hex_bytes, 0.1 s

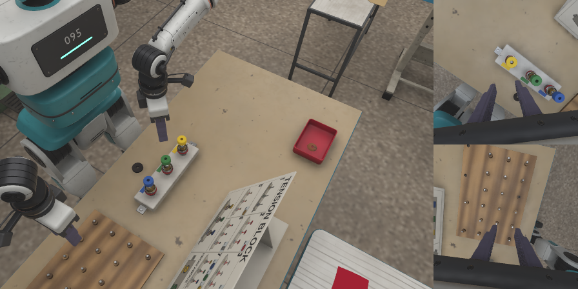R -317 776 274, 0 100 0, -88 0 47, 42. L -131 796 589, 0 100 1, 24 1 -97, 45. Base. Camera 915, 3 83 56, 100 -3 0

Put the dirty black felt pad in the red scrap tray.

800800800800800800ACB71F84A83F8008008009E3800800800
